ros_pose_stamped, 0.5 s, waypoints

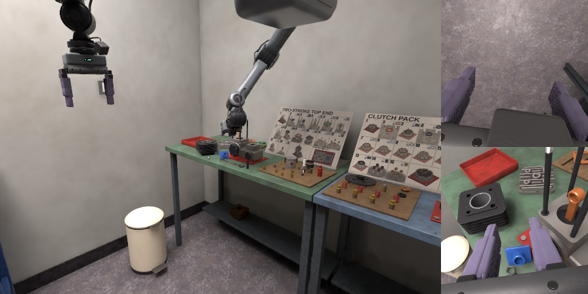R 444 -221 157, 75 -46 -47, -52 -85 1, 37. L 325 458 361, 0 0 -100, 0 -100 0, 94. Base. Camera -405 679 403, 68 -68 -25, -71 -70 -1
right_pose: {position: {x: 0.4442, y: -0.2210, z: 0.1572}, orientation: {x: 0.826, y: -0.229, z: 0.494, w: 0.144}}
right_gripper: {position: 0.0371}
left_pose: {position: {x: 0.3247, y: 0.4579, z: 0.3612}, orientation: {x: -1.000, y: 0.000, z: 0.000, w: 0.001}}
left_gripper: {position: 0.0940}
base: {forward: 0.0000, left: 0.0000, turn_left: 0.000}

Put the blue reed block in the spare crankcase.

right_pose: {position: {x: 0.4435, y: -0.2202, z: 0.0987}, orientation: {x: 0.825, y: -0.231, z: 0.496, w: 0.141}}
left_pose: {position: {x: 0.3250, y: 0.4578, z: 0.3612}, orientation: {x: -1.000, y: 0.000, z: 0.000, w: 0.000}}
